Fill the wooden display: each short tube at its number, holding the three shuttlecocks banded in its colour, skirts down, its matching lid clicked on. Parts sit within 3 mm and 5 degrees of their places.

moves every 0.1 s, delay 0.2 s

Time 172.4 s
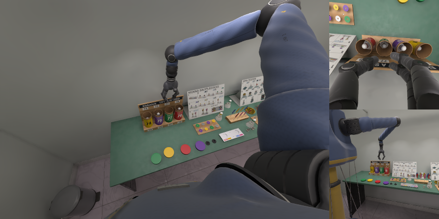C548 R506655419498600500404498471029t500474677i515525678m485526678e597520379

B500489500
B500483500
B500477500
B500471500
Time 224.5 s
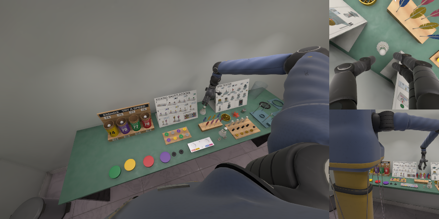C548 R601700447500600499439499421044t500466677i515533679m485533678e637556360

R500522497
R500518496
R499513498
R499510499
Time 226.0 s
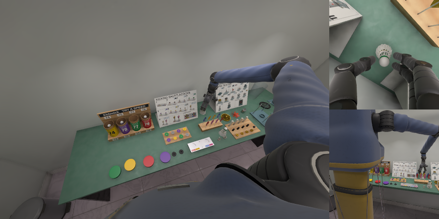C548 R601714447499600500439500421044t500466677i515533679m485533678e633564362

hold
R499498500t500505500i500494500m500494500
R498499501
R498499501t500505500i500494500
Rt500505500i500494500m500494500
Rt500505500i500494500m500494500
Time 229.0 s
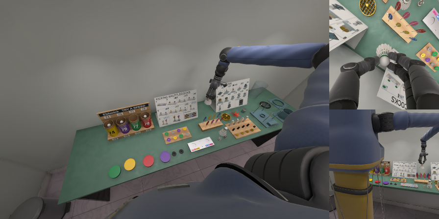C548 R595662437499600501438501421019t500477677i515519678m485518678e649541348

R444496481499509500500e482496518
R444497481499509501500e480497519
R444497480499510501500e479500519
R446496482499510501500e478500519
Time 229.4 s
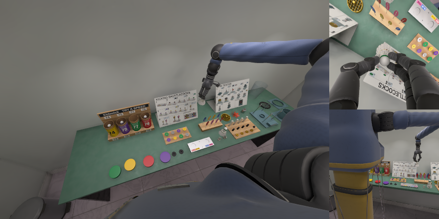C548 R574659430500600501430501429019t500477677i515519678m485518678e643540354

R446498482499509500500e475501521
R445499482499509500500e473501522
R444498481500509501500e472500521
R445498480500509501500e472501520
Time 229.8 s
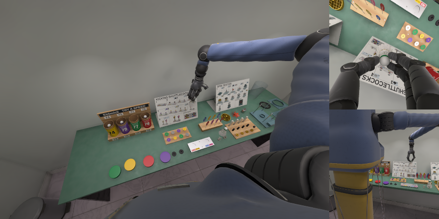C548 R552658423501600500421501439019t500477677i515519678m485518678e632538363

R448499480500510500500e471502520
R449499481500510500500e468500520
R447499482500509501500e462489520
R446498482499509501500e459488520
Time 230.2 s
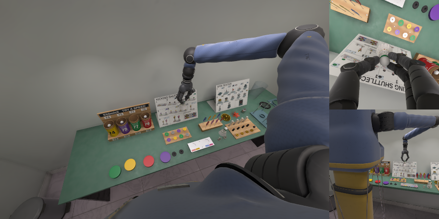C548 R530659416501600501413501451019t500477677i515519678m485518678e619538372

R446496483500509501500e459494519
R446497483500509501500e460501518
R446497483500508500500e458503518
R444497484500507500500e454504517
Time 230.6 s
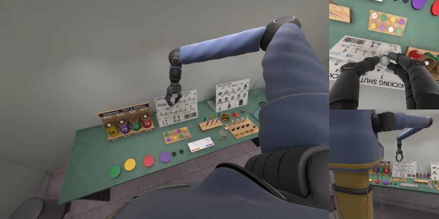C548 R507658409500600501407500463019t500477677i515519678m485518678e602534380

R442497485e454504515
R444499486e453504513
R444497488e451499512
R443498488e444487509
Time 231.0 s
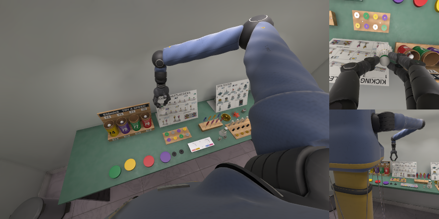C548 R484657403500600501404501471019t500477677i515519678m485518678e581533387

R443498490500500501500e443486506
R443499491e446496504
R444498492e449504503
R446499491e451507501
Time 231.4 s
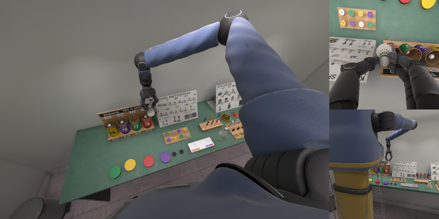C548 R461658400500600500404500471019t500477677i515519678m485518678e557530391

R452498491e456506500
R459500491e463507499
R469502493e471507499
R477507493
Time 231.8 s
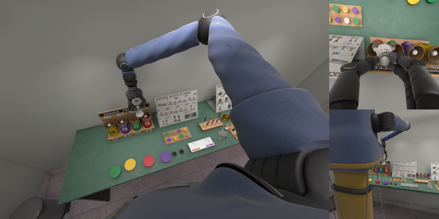C548 R438658397500600500404500470019t500477677i515519678m485518678e539531391

R486508496
R492510497
R497510498
R498509498
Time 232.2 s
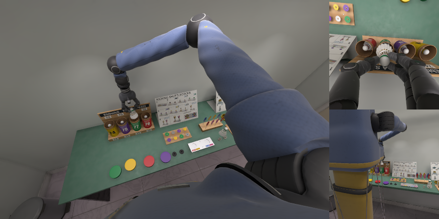C548 R431662395500600500404500471019t500477677i515519678m485518678e532535391

hold
R499500498
hold
hold
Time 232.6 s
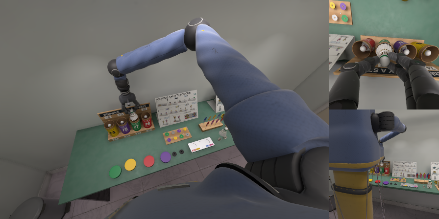C548 R431664395500600500404500470019t500477677i515519678m485518678e531537391

hold
R499499499
hold
R499500499
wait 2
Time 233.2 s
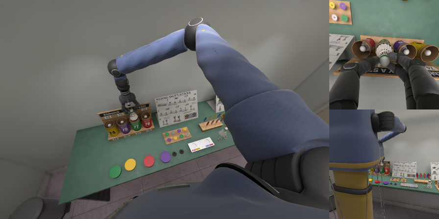C548 R431664395500600500404500470019t500477677i515519678m485518678e531537391

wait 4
R499501499
R499503499
R499506499
R499508499
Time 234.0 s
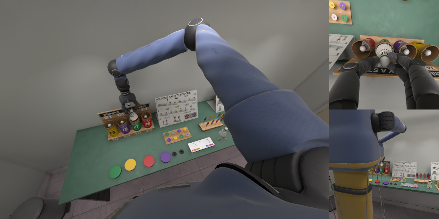C548 R431665395500600500404500470019t500477677i515519678m485518678e531538391

R499510498501500500500
R499512498
R500513497
R500513498e496508500
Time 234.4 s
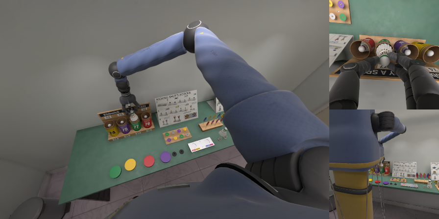C548 R431669395500600501404500470019t500477677i515519678m485518678e530541391

R500513498
R500513498
R499513499
R499514499
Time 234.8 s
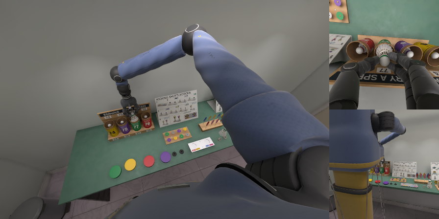C548 R431675395500600501404500470019t500477677i515519678m485518678e529543391

R499514499
R499512499
R500510499
R500508498
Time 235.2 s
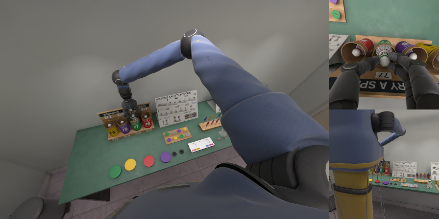C548 R431682395500600501404500471019t500477677i515519678m485518678e528548391

R500507498
R499505499
hold
hold
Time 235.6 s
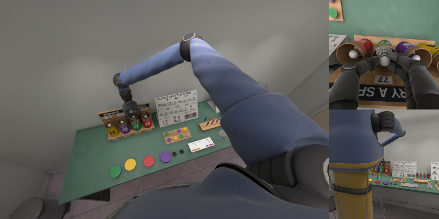C548 R431685395500600501404500470019t500477677i515519678m485518678e528550391

hold
hold
Rt500503499i500498500
Rt500501500i500499500m500499500
Rt500499500i500501500m500501500
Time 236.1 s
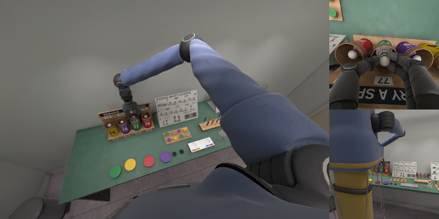C548 R431686395500600501404500470019t500477677i515519678m485518678e528551391

Rt500498500i500502500m500502500
Rt500496500i500504500m500504500
Rt500495500i500505500m500505500
Rt500497500m500505500
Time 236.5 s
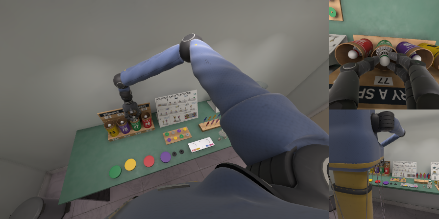C548 R431686395500600501404500470023t500475677i515521679m485520678e528551391

Rt500500499
Rt500501500
hold
hold
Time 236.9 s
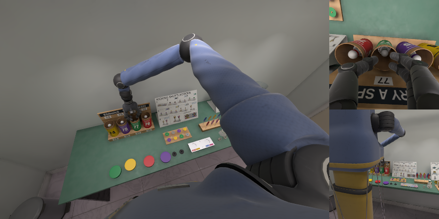C548 R431686395500600501404500470029t500473677i515525679m485525678e528551391

R500490499
R503481499e503486500
R512476498e512483501
R523479496
R539488496
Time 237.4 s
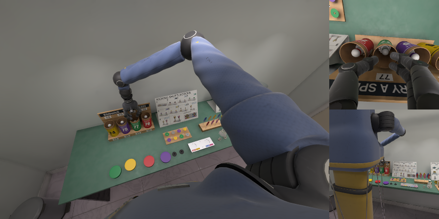C548 R433680395499600501404500470029t500473677i515525679m485525678e531546391

R551495496t500497500i500503500m500503500
R557500496t500492500i500508500m500508500e550497501
R557500497e550496499
R555500497i500505499e551497497
